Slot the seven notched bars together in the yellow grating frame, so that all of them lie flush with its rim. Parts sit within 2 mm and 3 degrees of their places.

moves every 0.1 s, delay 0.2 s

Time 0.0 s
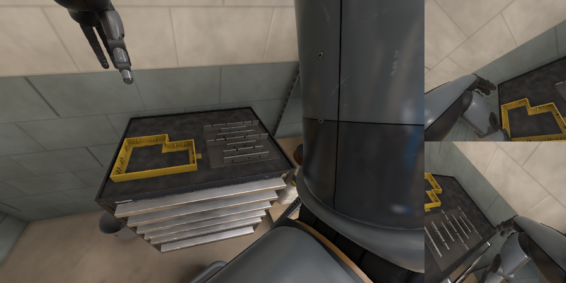C543 R575532352500600500451500587096t517487622i529606624m506607625r482607621e517480285 L453522331500600500548500412096t517513622i529394623m506393625r482393621e403509255 E470543

hold
B500500502
B500500509
B501500518
B501500529
R497499500 B501500537
L497500499 B502500544
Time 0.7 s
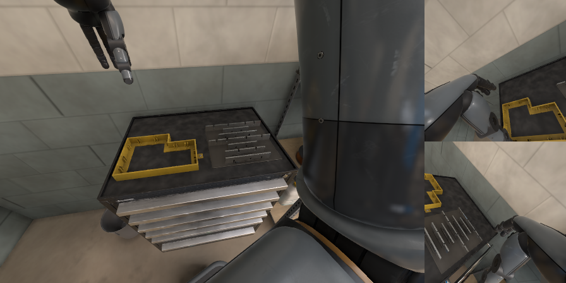C543 R575532352500600500451500587096t517487622i529606624m506607625r482607621e516480285 L453522331500600500548500412096t517513622i529394623m506393625r482393621e402509255 E470543

B502500551
B502500558
R499500500 B502500564
R499500500 B503500569
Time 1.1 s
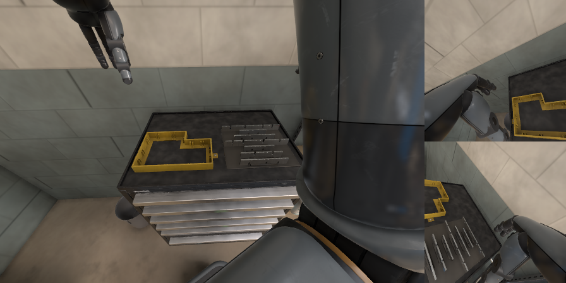C543 R575532352500600500451500587096t517487622i529606624m506607625r482607621e516480285 L453522331500600500548500412096t517513622i529394623m506393625r482393621e402509255 E470543

B503500575
B503500579
L499500499 B503500581
B503500583
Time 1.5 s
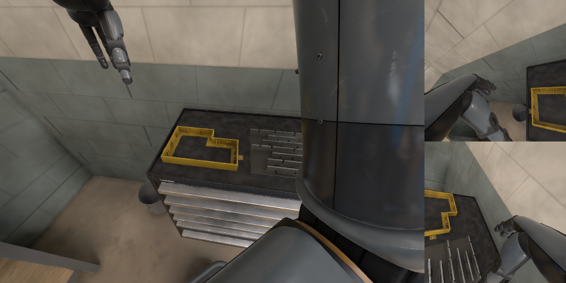C543 R574532352500600500451500587096t517487622i529606624m506607625r482607621e516480285 L453522331500600500548500412096t517513622i529394623m506393625r482393621e402509255 E470543

B503500584
B503500584
B503500582
B503500580
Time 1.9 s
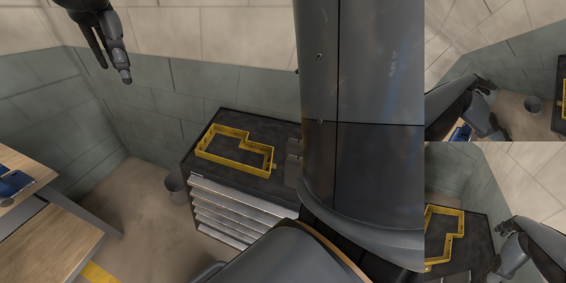C543 R574532352500600500451500587096t517487622i529606624m506607625r482607621e516480285 L453522331500600500548500412096t517513622i529394623m506393625r482393621e402509255 E470543

B503500577
B503500572
B503500567
B503500561
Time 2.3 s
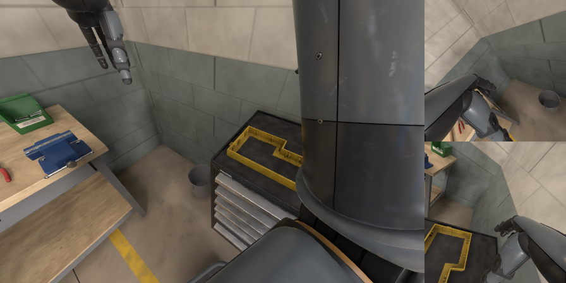C543 R574532352500600500451500587096t517487622i529606623m506607625r482607621e517480285 L453522331500600500548500412096t517513622i529394623m506393625r482393621e402509255 E470543

B502500555
B502500547
B502500539
R502500499 L501500500 B501500531
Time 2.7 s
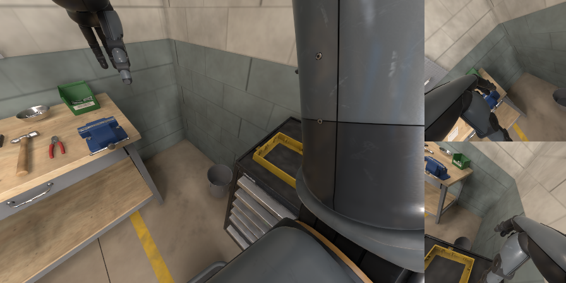C543 R574532352500600500451500587096t517487622i529606623m506607625r482607621e517480285 L453522331500600500548500412096t517513622i529394623m506393625r482393621e403509255 E470543

L502500501 B501500523
B501500513
hold
R501500500
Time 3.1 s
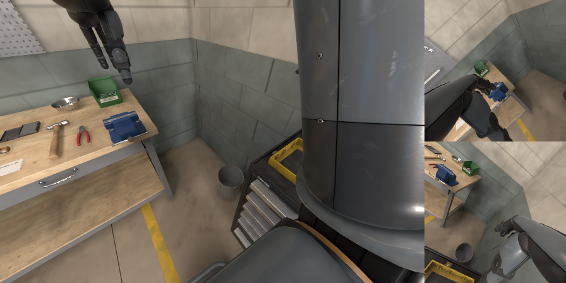C543 R575532352500600500451500587096t517487622i529606623m506607625r482607621e517480285 L453522331500600500548500412096t517513622i529394623m506393625r482393621e403509255 E470543

hold
hold
hold
L500500500
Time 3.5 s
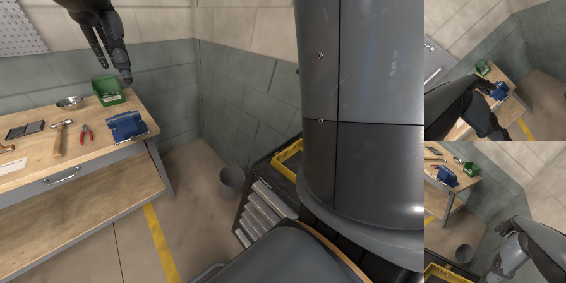C543 R575532352500600500451500587096t517487622i529606623m506607625r482607621e517480285 L453522331500600500548500412096t517513622i529394623m506393625r482393621e402509255 E470543

hold
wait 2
E491499
E467498
E434495
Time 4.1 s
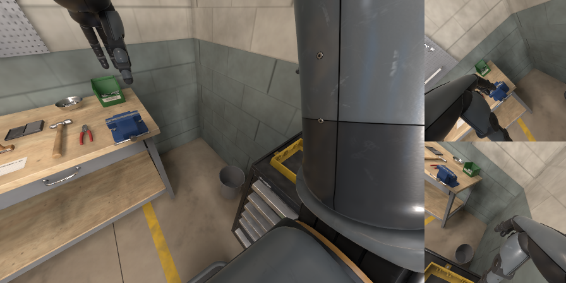C543 R575532352500600500451500587096t517487622i529606623m506607625r482607621e517480285 L453522331500600500548500412096t517513622i529394623m506393625r482393621e403509255 E470543

E401492
E377490
E365490
E367490
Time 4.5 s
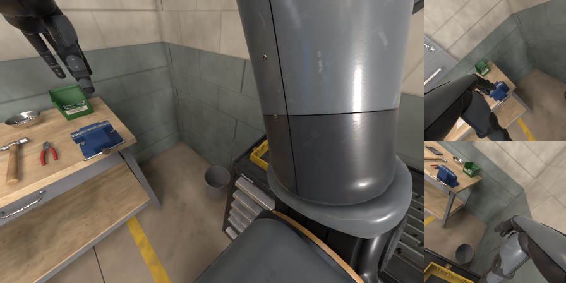C542 R545533366500600500433500574096t517487622i529606623m506607625r482607621e504480287 L431522319500600500567500425096t517513622i529394623m506393625r482393621e399510233 E457542

E384491
E414493
hold
hold
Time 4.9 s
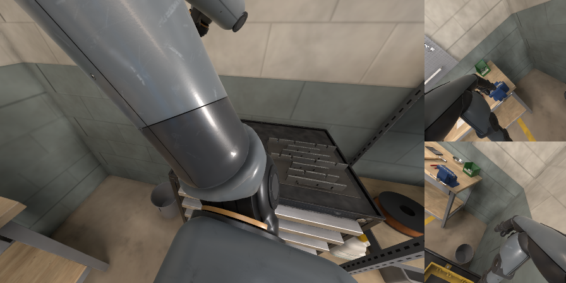C540 R465534370500600500404500527096t517487622i529606623m506607625r482607621e471481281 L394523268500600500596500472096t517513622i529394623m506393625r482393621e412510179 E425540

hold
hold
hold
hold
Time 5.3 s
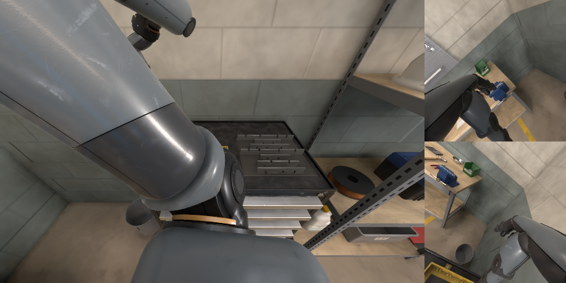C539 R441534362500600500401500510096t517487622i529606623m506607625r482607621e463482275 L388524250500600500599500489096t517513622i529394623m506393625r482393621e422511165 E415539

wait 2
Rr500497501
Rr502477499
Rr505443481
Rr504441456
Rr502463451
hold
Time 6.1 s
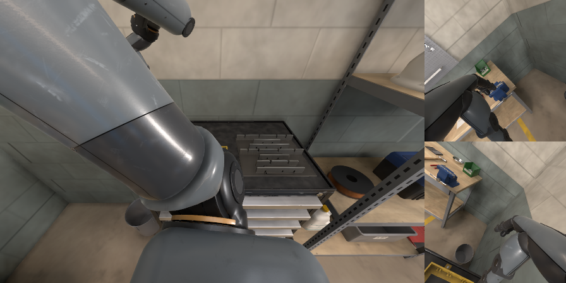C539 R441534362500600500401500510096t517487622i529606623m506607625r485576619e463482275 L388524250500600500599500489096t517513622i529394623m506393625r482393621e422511165 E415539

Rr500499489
Rr500500495
R501500500500501500500t500504501i500497501m500496500r500501496
R504501502500504501500t500509502i499491501m500491500e494503499
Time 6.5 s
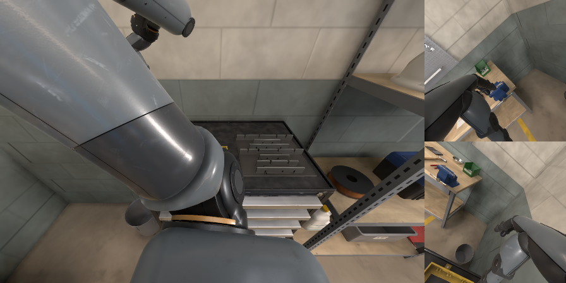C539 R441534362500600500401500510096t517487622i529606623m506607625r487539570e463482275 L388524250500600500599500489096t517513622i529394623m506393625r482393621e422511165 E415539

R509504506500509501500t500510501i499489501m500488500e487507499
R517508511500516502500t500512501i499488500m500488500e484509500
R527511517501522502500t500512500i499489500m500488500
R537515522502527503500t500511500i499489500m500488500
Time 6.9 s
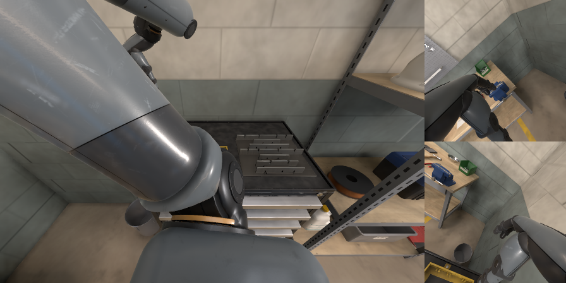C539 R443535363499600500401499517085t517495624i528597625m506598625r487540566e460483275 L388524250500600500599500489096t517513622i529394623m506393625r482393621e422511165 E415539

R544518524502530503500t500511500i499489500m500488500
R551522525502533503500t500512500i499489500m500488500
R556525526503536503500t500510500i499488500m500488500
R560527524504536502500t500509500i499488500m500488500e492505517
